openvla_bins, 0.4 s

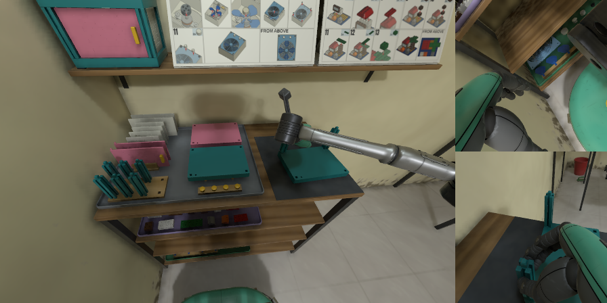R 232 -59 588, -9 11 99, 99 -9 10, 15, tips 15 30 124, 23 59 125, 6 59 125, -10 43 56, -22 42 51. L -260 657 488, -8 69 72, 1 72 -70, 96, tips 15 12 123, 21 -106 124, 4 -106 125, -13 -107 122, -28 -104 102. Base. Head -6 36. Camera 1283, 2 -72 -70

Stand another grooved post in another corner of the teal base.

128 132 132 128 128 128 1 128 128 128 128 128 128 128 128 128 128 128 128 128 128 128 128 128 128 128 128 128 255 128 128 128 128 128 128 128 128 128 128 128 128 128 128 128 128 128 128 128 128
